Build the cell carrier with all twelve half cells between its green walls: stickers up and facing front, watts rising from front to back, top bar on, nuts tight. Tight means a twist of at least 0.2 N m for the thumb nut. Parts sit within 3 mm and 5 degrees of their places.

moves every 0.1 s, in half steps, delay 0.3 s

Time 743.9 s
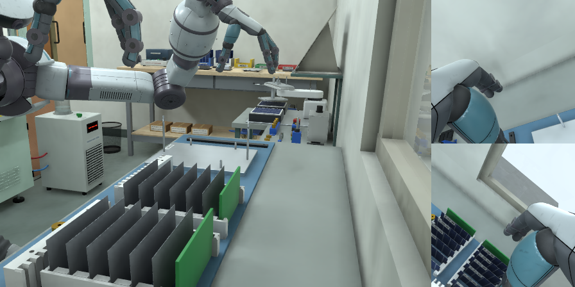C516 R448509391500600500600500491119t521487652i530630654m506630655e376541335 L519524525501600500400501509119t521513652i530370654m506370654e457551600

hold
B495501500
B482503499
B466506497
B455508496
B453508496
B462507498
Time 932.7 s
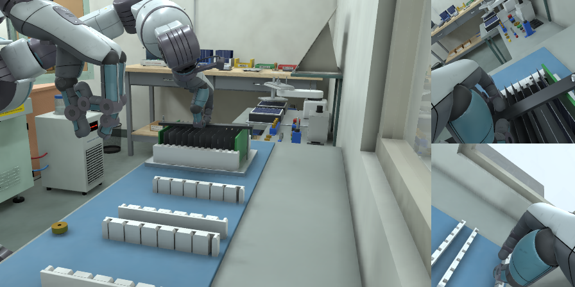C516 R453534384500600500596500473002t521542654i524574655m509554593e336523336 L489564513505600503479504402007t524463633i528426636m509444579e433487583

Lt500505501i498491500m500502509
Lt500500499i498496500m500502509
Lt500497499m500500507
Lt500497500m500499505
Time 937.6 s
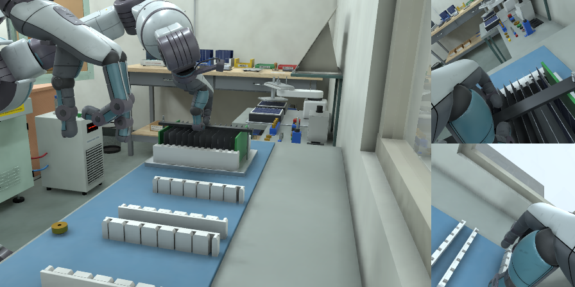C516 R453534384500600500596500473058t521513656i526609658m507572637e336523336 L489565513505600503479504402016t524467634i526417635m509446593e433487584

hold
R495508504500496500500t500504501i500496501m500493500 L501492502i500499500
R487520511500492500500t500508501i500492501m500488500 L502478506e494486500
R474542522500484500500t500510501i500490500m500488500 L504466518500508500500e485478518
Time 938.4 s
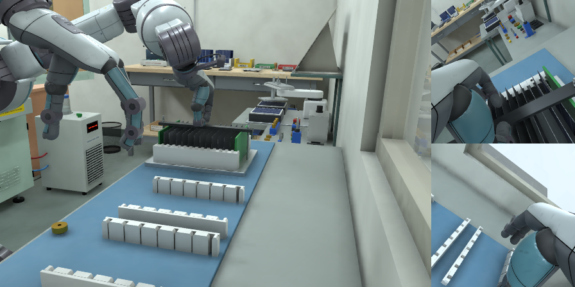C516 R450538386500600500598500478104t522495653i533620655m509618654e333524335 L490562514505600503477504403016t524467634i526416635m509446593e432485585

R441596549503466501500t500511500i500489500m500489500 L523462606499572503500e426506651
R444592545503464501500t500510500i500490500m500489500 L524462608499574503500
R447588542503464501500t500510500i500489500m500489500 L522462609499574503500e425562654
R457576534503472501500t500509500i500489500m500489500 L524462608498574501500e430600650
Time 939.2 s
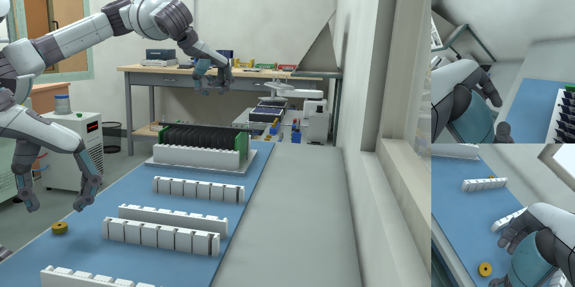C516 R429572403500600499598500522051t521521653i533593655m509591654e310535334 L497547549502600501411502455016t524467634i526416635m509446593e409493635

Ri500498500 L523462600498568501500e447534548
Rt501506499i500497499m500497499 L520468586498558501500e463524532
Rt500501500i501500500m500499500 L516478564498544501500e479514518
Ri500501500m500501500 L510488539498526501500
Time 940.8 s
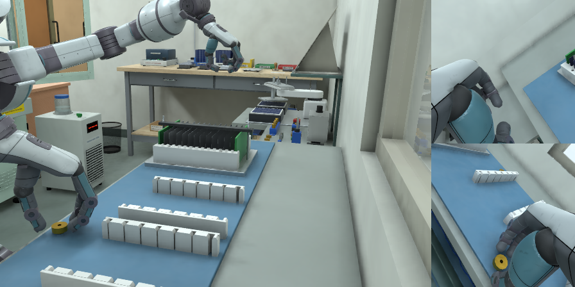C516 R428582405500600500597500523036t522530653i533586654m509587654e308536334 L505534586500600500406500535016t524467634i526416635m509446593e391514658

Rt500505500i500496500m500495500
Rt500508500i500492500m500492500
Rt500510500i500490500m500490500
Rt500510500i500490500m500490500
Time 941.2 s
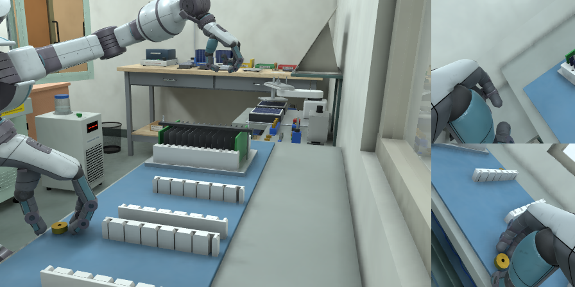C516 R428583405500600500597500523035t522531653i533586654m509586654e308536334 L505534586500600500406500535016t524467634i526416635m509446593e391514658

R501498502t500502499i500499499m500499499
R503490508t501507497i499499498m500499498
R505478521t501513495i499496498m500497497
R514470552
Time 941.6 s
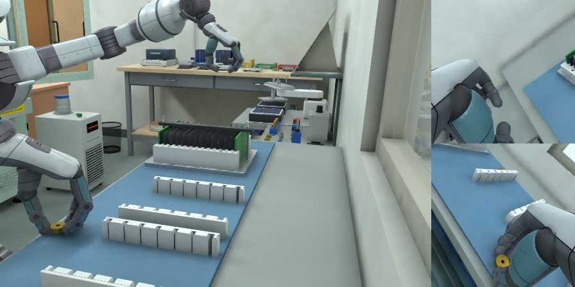C516 R428583405500600500597500523019t522538654i534577655m509577655e308536334 L505534586500600500406501535016t524467634i526416635m509446593e391514658

R524468581t501511497i499493498m500494498
R532470601t501510498i499493498
R532470609e624472509
R531472612e629464518 Le498500501
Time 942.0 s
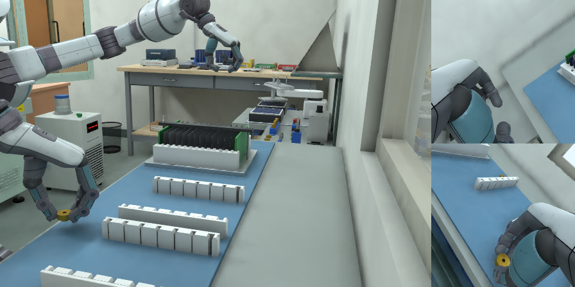C516 R430578411500600500597499523018t522540652i534579654m509578654e313535334 L505534586500600500406501535016t524467634i526416635m509446593e391514658

R532470609500498500500
R532470609
R532470609
R533472611e626458551
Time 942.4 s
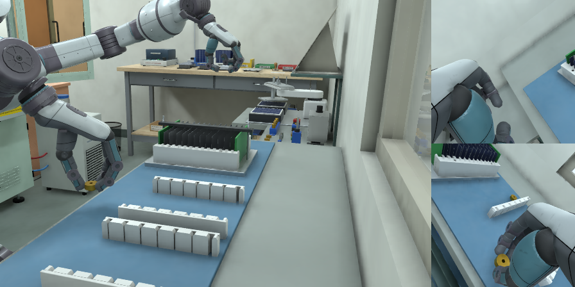C516 R436573433500600500597500523018t522539653i534577654m509578654e337530336 L505534586500600500406500535016t524467634i526416635m509446593e391513658

R531472612e623456558
R532470609e620458570
R532470609e613462573
R532472609e606462577
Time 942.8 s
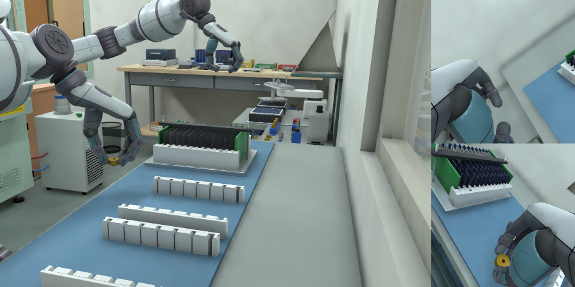C516 R443567455500600500597500523018t522539653i534577654m509578654e363523344 L505534586500600500406500535016t524467634i526416635m509446593e391514657

R533470611e602464585
R533470611e595464589
R531470612e588466592
R531472610e578464595 L498502501
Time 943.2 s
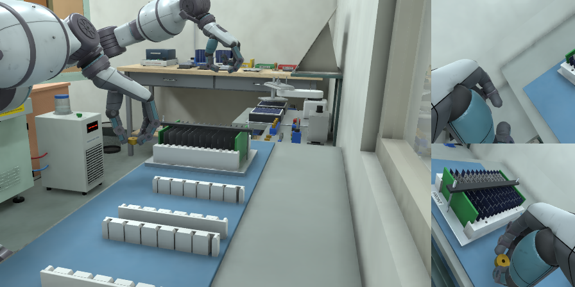C516 R450561477500600500597500523018t522539653i534577654m509578654e386514358 L505534586500600500406500535016t524467634i526416635m509446593e391514658

R532470609e571464600
R531472606
R528476596
R520488574
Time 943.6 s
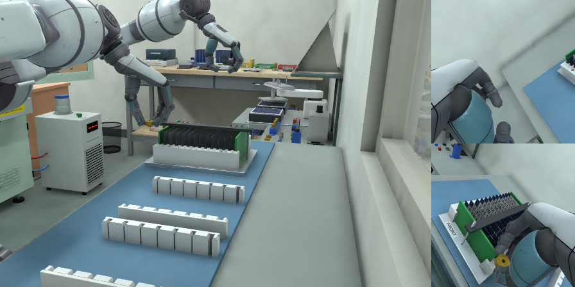C516 R456555499500600500597501523018t522539653i534577654m509578654e404507377 L505534586500600500406500535016t524467634i526416635m509446593e391514658

R514496546
R507502521
hold
hold
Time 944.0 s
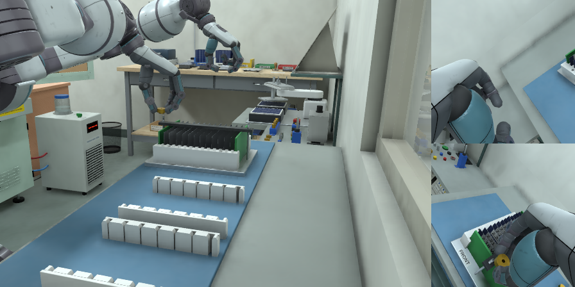C516 R461551517500600499597501523018t522539653i534577654m509578654e415502396 L505534586500600500406500535016t524467634i526416635m509446593e391514658

hold
hold
R498504501
R498506501t502511497i499495499
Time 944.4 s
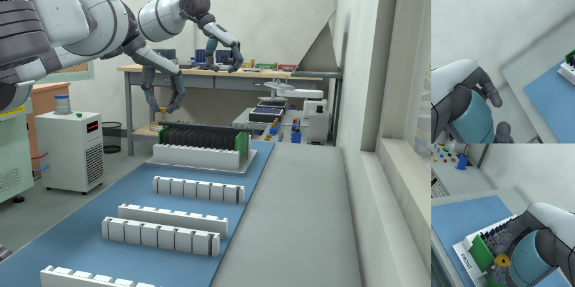C516 R462551518500600500597500523018t522539653i534577654m509578654e417502398 L505534586500600500406500535016t524467634i526416635m509446593e391514658

R498508501
R500506500
R500508500
R500508500
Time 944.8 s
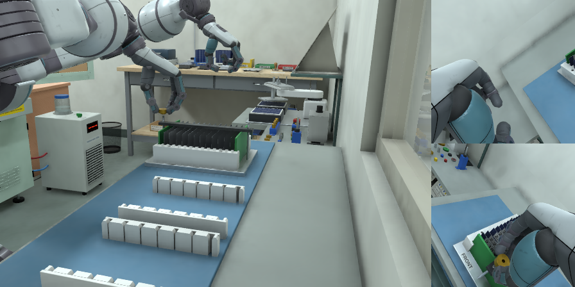C516 R462552519500600500597500523018t522539653i534578654m509578654e417503398 L505534586500600500406500535016t524467634i526416635m509446593e391514658

R500508500
R500508500
hold
hold
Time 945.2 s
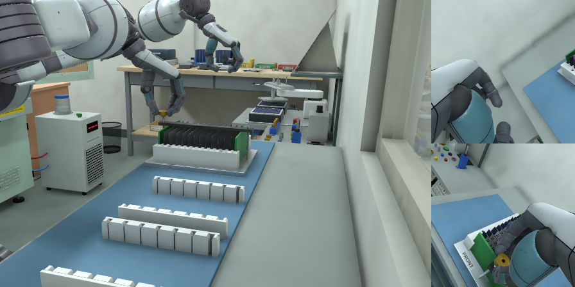C516 R462553519500600500597500523018t522539653i534578654m509578654e417503398 L505534586500600500406500535016t524467634i526416635m509446593e391514658

hold
hold
R500500500
R500502500
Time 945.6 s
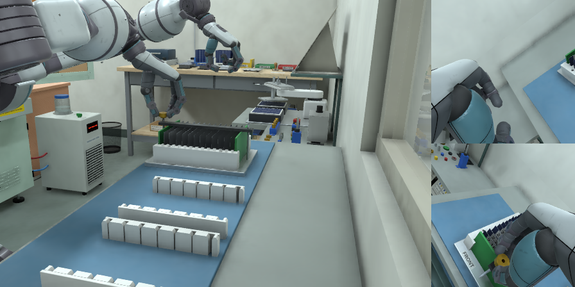C516 R462554519500600500597500523018t522539653i534578654m509578654e417504398 L505534586500600500406500535016t524467634i526416635m509446593e391514658

R500506500
R500510500
R500510500
R500508500500516500500
R500504500500544500500e512474540
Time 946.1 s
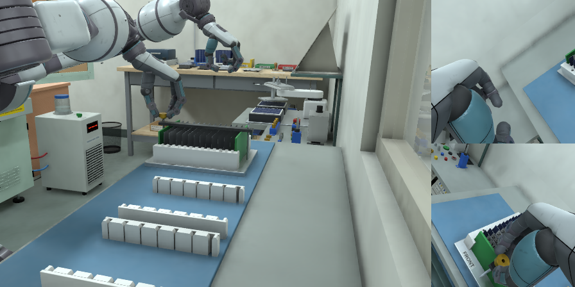C516 R462555519500600500597500523018t522539653i534578654m509578654e418504398 L505534586500600500406500535016t524467634i526416635m509446593e391514658

R501502502500566500500t501509498m499496499
R501500502498574501500t500507498i499496499
R500500500498560501500t501509497i499495498
R500500500497532499500t501511497m500495498
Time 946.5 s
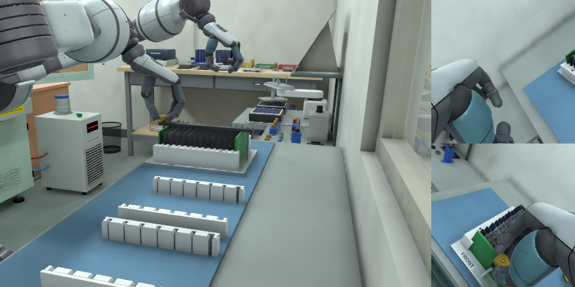C516 R462557519500600501600500505018t523539653i534578654m509578654e419503401 L505534586500600500406500535016t524467634i526416635m509446593e391514658

R500500500497510499500i499494498
Rt501507498i499497499m500497499
hold
Rt501505499i499498500m500498500
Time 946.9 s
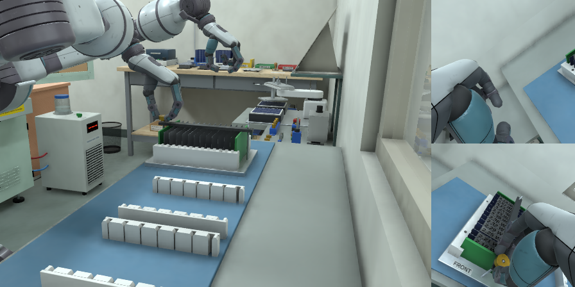C516 R462557519500600500596500472018t522539653i534577654m509577654e422499412 L505534586500600500406500535016t524467634i526416635m509446593e391514658

Rt500502500i500499500m500499500
R501500497t501500500i501500500m500500499
Rt500499500
Ri500501500m500501500
hold
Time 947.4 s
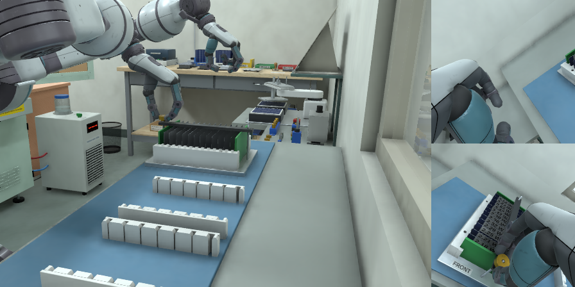C516 R462557519500600500596500472020t522538653i534578654m509578654e422498413 L505534586500600500406500535016t524467634i526416635m509446593e391514658

Rt500498500i499504500m500504501
Rt499493500i500507500m500508500
Rt499487500i500510500m500511500
Rt500487500i500512500m500512500
Rt500492500i500508500
hold
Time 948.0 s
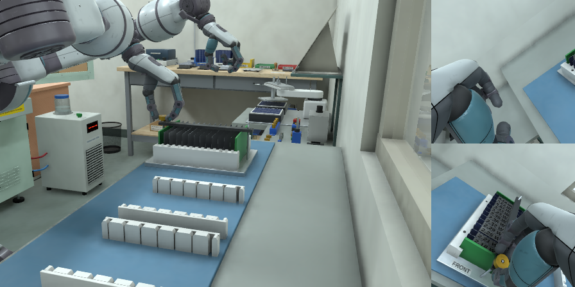C516 R462557519500600500596500472028t522534653i534583654m509582654e422498412 L505534586500600500406500535016t524467634i526416635m509446593e391514658

hold
hold
hold
R498506501
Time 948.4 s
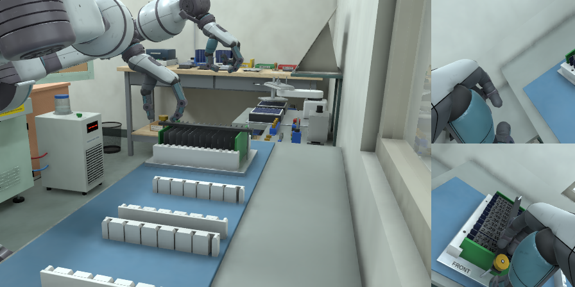C516 R462557519500600500596500472052t521522653i534594654m509594654e422498412 L505534586500600500406500535016t524467634i526416635m509446593e391514658

R497512499
hold
hold
hold
R514496497498500501500
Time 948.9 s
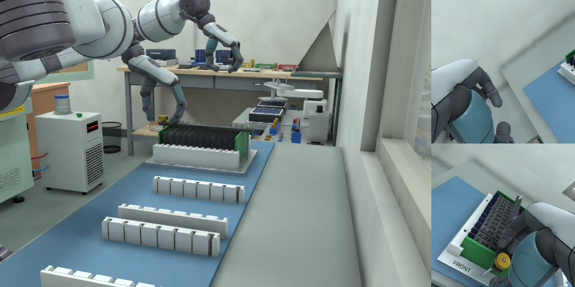C516 R462558519500600500596500472052t521522653i534594654m509594654e422499412 L505534586500600500406501535016t524467634i526416635m509446593e391514658

R527490497496498501500
R534490505
R533496514e505494520
R536500517
R541498513
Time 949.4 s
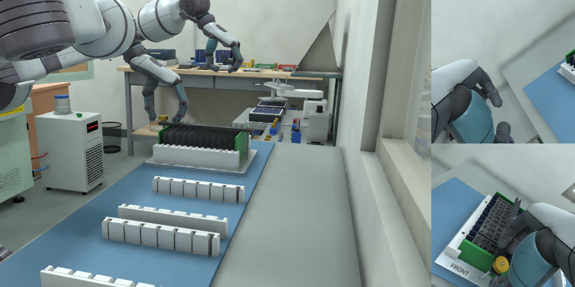C516 R464557518501600498596499472052t521522653i534594654m509594654e422498413 L505534586500600500406500535016t524467634i526416635m509446593e391514658

R542500494t501506500
R537500474t500507500
R519500457t499508499
R497498450t495506499
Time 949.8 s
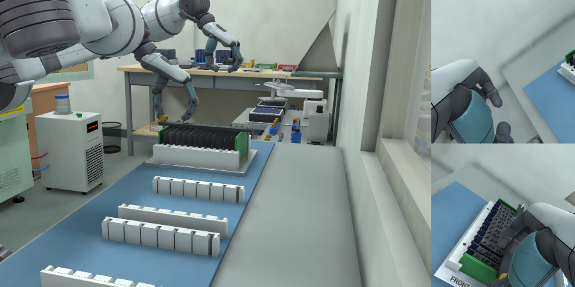C516 R471556521500600498596500473057t522517653i534594654m509594654e424498416 L505534586501600500406501535016t524467634i526416635m509446593e391514658

R475500458t491503499
R458500477t491497500
R455500503t494494501
R463500526t496491501
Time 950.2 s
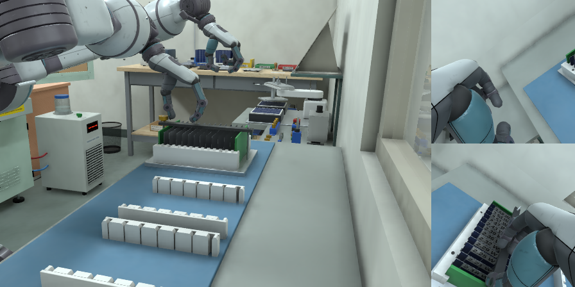C516 R475556515500600498596500472046t527528653i534594654m509594654e422499411 L506534586500600500406500535016t524467634i526416635m509446593e391514658

R481500543t500492501
R502502548t504493501
R525502540t508496501
R540504522t509501501
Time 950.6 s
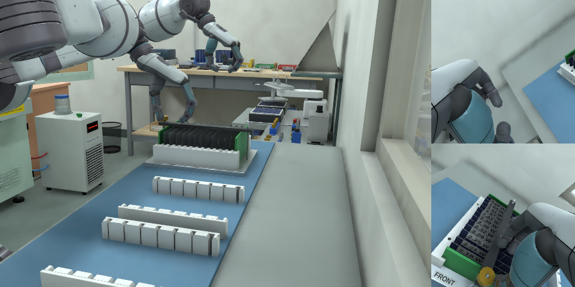C516 R468556513501600498596499472047t515526652i534594654m509594654e421499409 L505534585500600500406500535016t524467634i526416635m509446593e391514657

R543502495t508506500
R537502474t504508500
R517498458t501509499e486496467
R496498453t497508499
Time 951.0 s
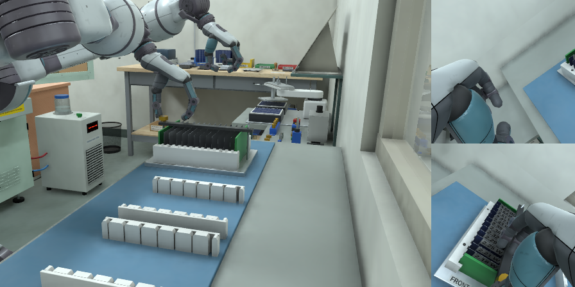C516 R471556521500600498596500473060t520514654i534594654m509594654e424499416 L505534586500600500406501535016t524467634i526416635m509446593e391514658

R473498459
R459498474t490499500
R454500501t490493501
R460500525t491487502
